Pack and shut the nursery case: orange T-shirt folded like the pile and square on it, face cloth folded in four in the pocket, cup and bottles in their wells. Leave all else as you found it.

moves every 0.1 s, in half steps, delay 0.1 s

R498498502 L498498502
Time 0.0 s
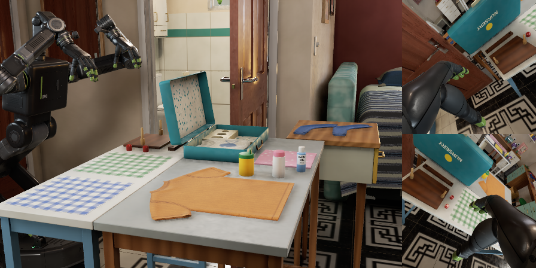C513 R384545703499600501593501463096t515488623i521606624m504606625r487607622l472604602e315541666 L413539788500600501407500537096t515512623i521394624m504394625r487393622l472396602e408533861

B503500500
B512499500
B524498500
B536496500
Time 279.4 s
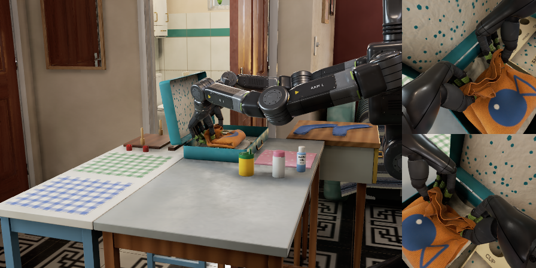C513 R516599687526589463404526495005t515532626i521552626m504550627r488548622l472549610e606556707 L509600664543590510568475431005t516463624i521443625m504443625r487448622l472446609e560557588

R498496502t500503498i500507499m500509498r500509500l500511500 L498496498t499506501i500494500m500493500r500489500l500490500
R498494502t500508498i500502499m500504498r500506500l500505500 L498494498t499504501i500497500m500496500r500493500l500493500
R500494502t499502499i500506499m500508499r500508500l500506500 L500494496t500509500i500491500m500492500r500491500l500492500
R502492502t499502499i500503499l500505500 L500494496t500504500i500498500m500498500r500497500l500497500
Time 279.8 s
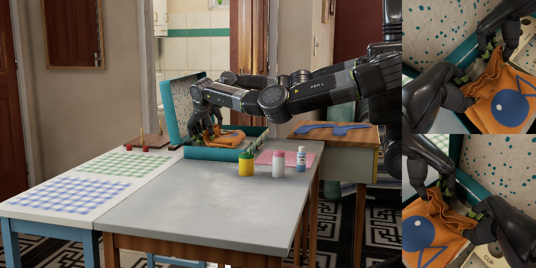C513 R516599688526589463404526495008t516535625i521558626m504557625r487555622l472557610e605555707 L508599664543590510568475431014t515467625i521439625m504438625r487439622l472437609e560557589

R500492502t499494499i500509498m500510499r500509500l500506500 L499494494502500502500t500507500i500493500m500493500r500493500l500492500
R500492502t499497499i500504499m500502500r500503500 L498494496t500502500i500499500m500498500r500498500l500497500
R500492500t499491499i500508499m500505500r500507500l501508500 L500494496t500507500i500493500m500493500r500493500l500492500
R500492502500500502500t500494500i500503501m500502501 L500492496500500502500t500502500i500499500m500499500r500498499l500498500
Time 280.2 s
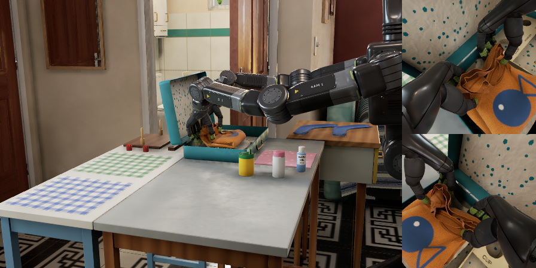C513 R515598689526589463404526495020t515531624i521566624m504564625r487563622l472564610e605554707 L508599664543590511568476430027t515474624i521432625m504432625r487432622l472430609e560556588

R500490502t500490501i500507501m500508501r500510500l501509500 L500488496t500507500i500493500m500494500r500493499l500493500
R502488502502502502500t500496501i500502501m500504500r500505500l500505500 L502488498500500502500t500502500i500498500m500498500r500498500l500498500
R504484502502502502500t500492501i500507501m500508500r500508500l500509500 L502484498502500502500t500507500i500493500m500493500r500493500l500493500
R506480503502500504500t500498500i500501500m500502500r500502500l499503500 L502482498t500502500i500499500m500498500r500498500l500498500
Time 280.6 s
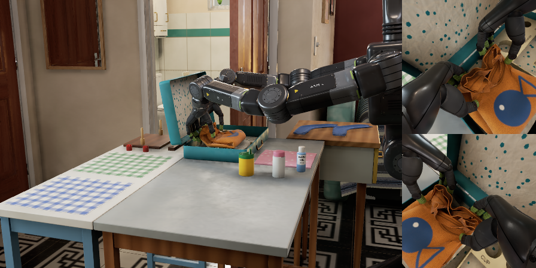C513 R515596689524590464403525496034t515522624i521571625m504571625r487572622l473573610e605554708 L507597664541590511568477430037t515479624i521427625m504427625r487427622l472424609e560556587

R506478503t500494500i500506500m500507500r500506500l500507499 L504478496500500504500t500507500i500494500m500493500r500493500l500493500
R506476501500500504500t500499500i500501500m500501500r500501500l500501499 L504474496500500504500t500502500i500499500m500498500r500498500l500499500
R504474500500500504500t500494500i500506500m500506500r500506500l500506500e503488512 L503474492500500504500t500507500i500493500m500493500r500493500l501494500
R504472498500500504500t501490500i500510500m500509500r500510500l500509500 L503474492502500504500t500510500i500489500m500490500r500490500l500490499
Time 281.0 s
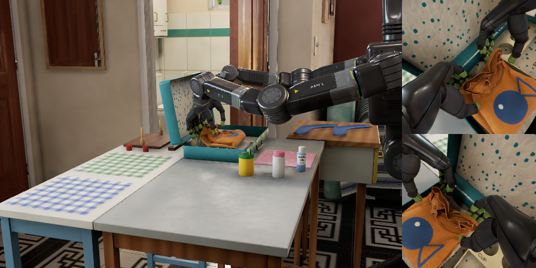C513 R516592690522591464403522496043t514518625i521576626m504576625r487576622l473579609e607553711 L507592663539591511569479430047t515484624i521422626m504422625r487421622l472419609e559556585

R506472499502500504500t501485500i500515500m500515500r500515500l500512500 L505474493502500504500t500515500i500484500m500485500r501485500l501488499
R510474499502500504500t500483500i500517500m500517500r500517500l501512498 L507474493502500504500t500515500i500486500m500486500r501486500l500490498
R512472499503500506500t500488500 L509472493502500504500e494494483
R516472498501500506500l500506498 L511470491503500506500r500496500l500495498
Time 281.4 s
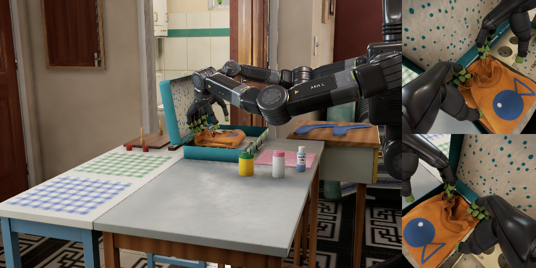C513 R517587690519592466402519496080t515500625i521595626m504594626r487595622l473593608e609552714 L508588662536592513569482430081t514501624i521405626m504405625r488405622l472406607e558556581

R518470496501500506500 L513468488503500506500
R520470498503500506500 L517470488503500506500l500498499
R522468497503500506500 L517470486503500506500
R522470499503500506500 L520470486503500506500
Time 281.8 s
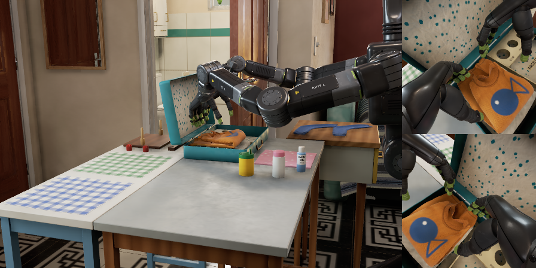C513 R520581690515593467401515497083t515498625i521596626m504596625r487597622l473595607e612553718 L511582660532594515570487430083t514503624i521405626m504404625r488404622l472403606e557557576

R526470497503500508500 L522468483503500508500
R526472497503500508500 L522470485503502508500
R520482496 L515480488
R508492497
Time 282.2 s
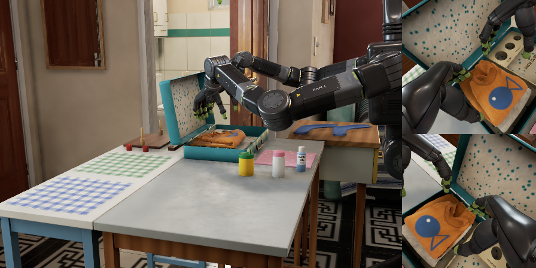C513 R524576690511594469401510497083t515498625i521596626m504596625r487597622l473595607e616553723 L514577657528595516570492429083t514503624i521405626m504404625r488404622l472403606e557559571

hold
L500498500500500500500
hold
R510494501502498502500t500499500l499502499 L502500500500498502500t501495500i500504500m500504500r500504500l500501500
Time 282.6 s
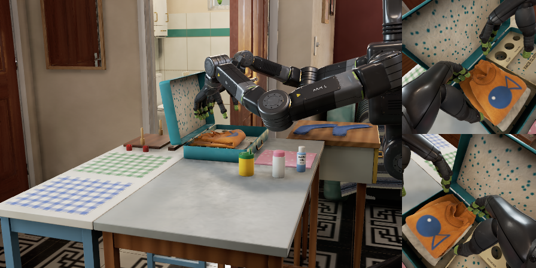C513 R524576690511594469401511497083t515498625i521596626m504596625r487597622l473595607e616553722 L514577657528595516570491429083t514503624i521405626m504404625r488404622l472403606e557558571

R523488505504498504500 L502504502501496506500t501496501i500501500m500501500l500503501
R534486512505498506500t500498500i500502500m500501500r500501499l500503499 L499510506501494508500t500499500m500502500r500501500l500498499
R540486514505496507500t500499500 L497510508501492510500t500496500i500504500m500505500r500505500l500502501
R544486515507496507500t500498500i500502500m500502500r500502500l500504498 L497512508501492510500t500491499i500510499m500511500r500510500l500506503
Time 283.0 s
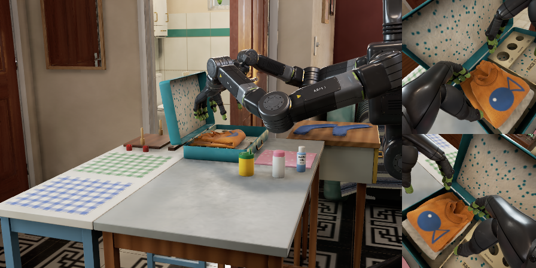C513 R530575692508596472400507495086t515496625i521598626m504597625r487597621l473597606e621554727 L513579659523596517573495432077t515499625i521407626m504407625r488407622l472403606e557560571

R548484513509498505500t500499500 L497512508501492510500t500490500i500511500m500511500r500511500l500512503
R552484512509498505500t500498500i500501500m500503500r501502500l500502499 L495514509499490510500t500490500i500511500m500512500r500512500l500510502
R555482510507498505500 L495514511499490512500t500499500i500502500m500501500r500506500l500509500
R559486505507498505500t500498500i500502500m500502500r500502500l500502499 L495514511499490512500t500495500i500503500m500501500r500505500l500506500
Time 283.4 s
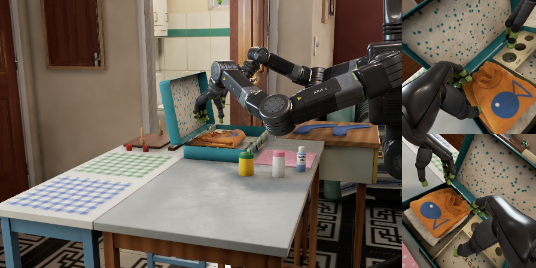C513 R538572695505597477400503494090t515494625i521599626m504599626r487599622l472599605e628554731 L512581660516597518577500436054t515489625i521419626m504420625r488420622l472416609e558562571

R558490499509498505500r500502500 L495514511499490512500t500498500i500504500m500504500r500503500l500503500
R556494494510498503500t500498500i500502500m500502500r500503500l500502499 L493516513499488510500t500492500i500510500m500511500r500508500l500506500
R557496489510498501500 L493518513499488510500t500489500i500512500m500512500r500505500l500510500
R558500483508500499500t500498500i500502500m500503500r500503500l500502499e534492518 L495518513497488510500t500489500i500512500m500512500r500509500l500512500
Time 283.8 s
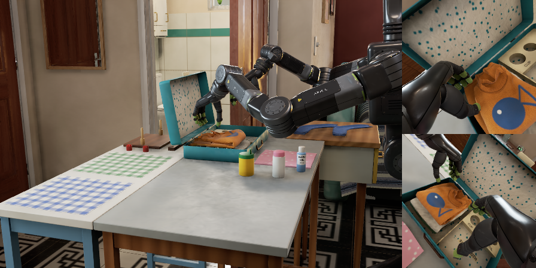C513 R551571695502599484400501493095t515492624i522602625m504601626r488602622l472602604e639555738 L510585664506598519582506443039t515482625i521428625m504428625r488427622l472425609e559564573

R562502481508502499500 L497518512497488510500t500489500i500505500m500505500r500505500l500505500
R566504478510502499500t500497499i500502499m500503500r500502500 L498518514497488510500t500489500i500506500m500505500r500510500l500505500
R566504478510502499500 L496520515497488510500t500496500i500506500m500505500r500506500l500505500
R566506476508502499500i500504499m500502500r500502500l500501499 L496520515497488510500t500495500m500505500r500506500
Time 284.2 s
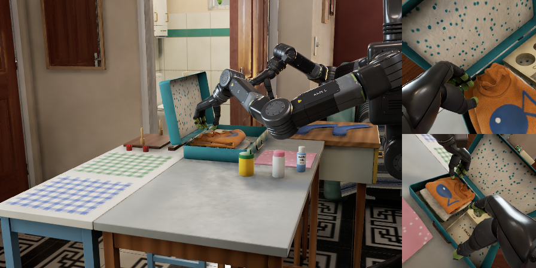C513 R562572692501599489400501495096t515490624i521601626m504604626r488605622l472603603e644554741 L509589666499599517585510449020t515470625i521435626m504435625r488435622l472432609e560565575

R564508477508504501500 L495518513499488508500t500495500i500506500m500505500r500505500l500505500
R558510477508504501500t500499500m500502500l500502499 L497516510499490506500i500505500m500505500r500505500l500505500
R552510478506504499500 L497516506498492504500t500498500i500502500m500501500
R542510481506504497500 L496514502496494504500t500494498i500504499m500503499
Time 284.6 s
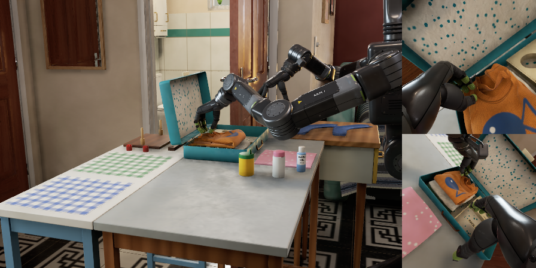C513 R575574687500600495400500498096t515488623i521604625m504606626r488606622l473603603e652554743 L507594669492599514589514456008t515465625i521442626m504441625r488442622l472439609e562567580

R536512480504506498500 L498514502t500498500i500501500m500502500
R530514476504508500500 L500512500498498502500m500502500
R525516475504508500500 L498512498498498500500
R521518473504508500500 L498510498498498500500
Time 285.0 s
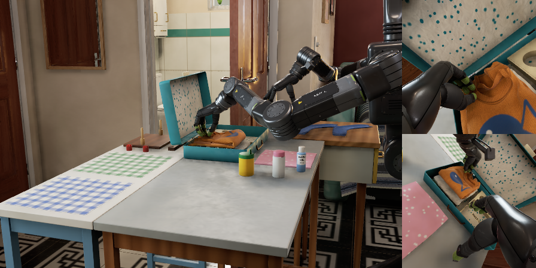C513 R582577684501600498400501503096t515488623i521604625m504607626r488606622l472605602e652555743 L507597670490599513589514458005t515463625i521443626m504443625r488443622l472440609e563568581

R515520476504510500500 L500510498
R511520477502510500500 L502508498500498502500
R508516479502510500500 L502508498
R506512483 L500504500
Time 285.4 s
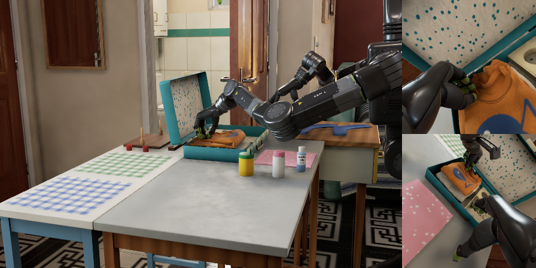C513 R584582679501600500400501510096t515488623i521604625m504607626r488606622l472605602e649558741 L506599670489599512590515459005t515463625i521443626m504443625r488443622l472440609e563569581

hold
hold
L502498498
hold
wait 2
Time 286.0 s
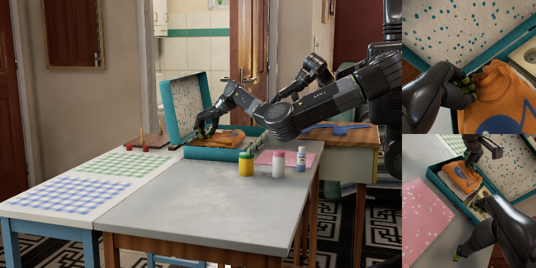C513 R584582679501600500401501510096t515488623i521604625m504607626r488606622l472605602e648559740 L506599670489599512590515459005t515463625i521443626m504443625r488443622l472440609e563569582

hold
R500498496
Lt499500499
hold
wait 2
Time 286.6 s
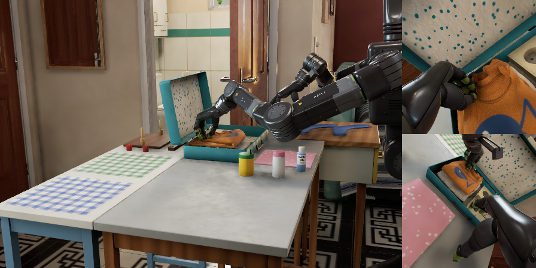C513 R584582678501600500401501510096t515488623i521604625m504607626r488606622l472605602e648559740 L506599670489599512590515459005t515463624i521443626m504443625r488443622l472440609e563569582

L500498496
L497500494500498498500t500500501
L497500492
L495500493500498500500
L495500491500498500500
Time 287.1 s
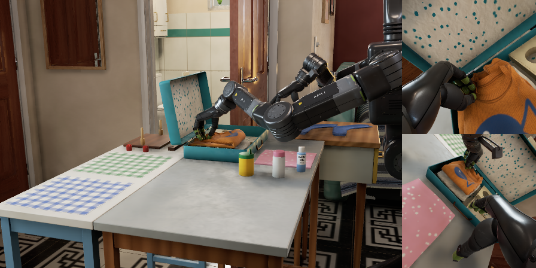C513 R584582678501600500401501510096t515488623i521604625m504607626r488606622l472605602e648559740 L506600669490599512590514459005t515463625i521443626m504443625r488443622l472440609e563569582

L493500489500496500500
L493498489500496500500
L493498489500496500500
L493500491t501500499
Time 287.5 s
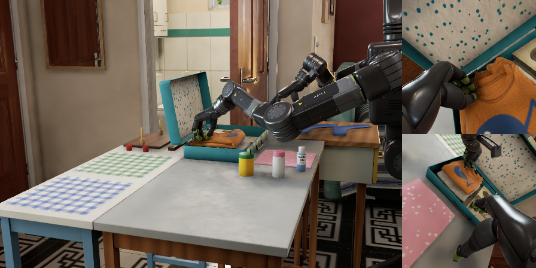C513 R584582678501600500401501510096t515488623i521604625m504607626r488606622l472605602e648559740 L504600668490599511591514461005t515463625i521443626m504443625r488443622l472440609e563569581

L493500491500498500500
L493500493500498500500
L491498493500496500500t500501500
L493498493t499501500
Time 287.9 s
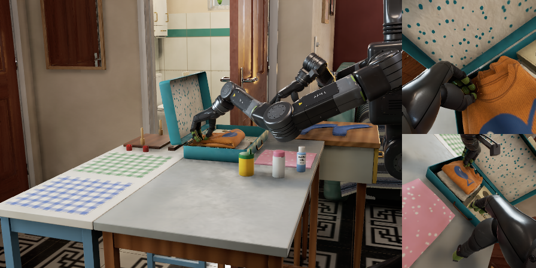C513 R584582678501600500401501510096t515488623i521604625m504607626r488606622l472605602e648559740 L503601666490599511592513463005t516463624i521443626m504443625r488443622l472440609e563569581

hold
L499498494
Le496496496
hold
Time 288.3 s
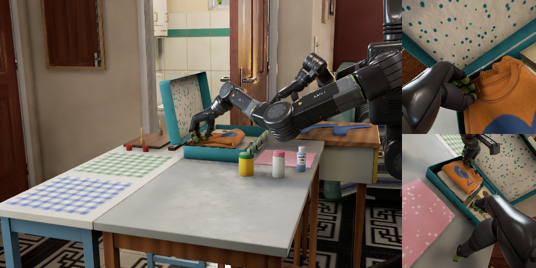C513 R584582678501600500401501510096t515488623i521604625m504607626r488606622l472605602e648559740 L502601666490599511592513464006t515464624i521443626m504443625r488443622l472440609e563568580

Lt499500501
hold
hold
hold
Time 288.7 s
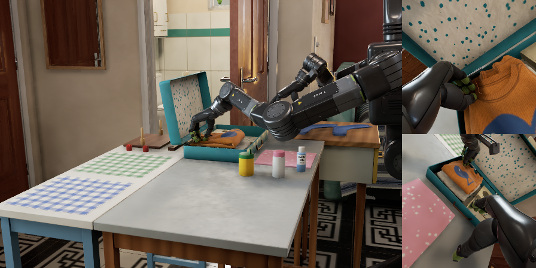C513 R584582678501600500401501510096t515488623i521604625m504607626r488606622l472605602e648559740 L502601666490599511592513464005t515464625i521443626m504443625r488443622l472440609e562568580

L500492498t499500500
L500486498500498502500t499501500i500499500m500499500r500499500
L502480498
L504480498498500502500t500502500i500498500m500498500r500498500l500499500
